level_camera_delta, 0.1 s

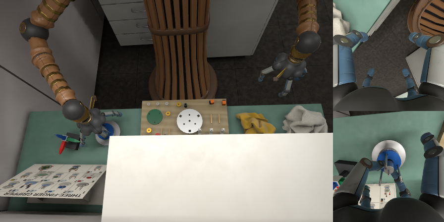R -438 1030 284, 0 100 0, 65 0 -76, 23, tips 0 -20 178, 115 0 177, 0 22 179, -124 0 174. L 456 1016 515, 0 100 0, -100 0 2, 150, tips 0 85 179, 85 0 179, 0 -84 179, -84 0 179. Base. Camera 1125, -10 94 34, 99 10 0

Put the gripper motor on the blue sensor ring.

R500505500500500500485t500513493i500500500m500479488r495500497 L500500500500500500501t500500500i500500500m500500500r500500500 B500500500
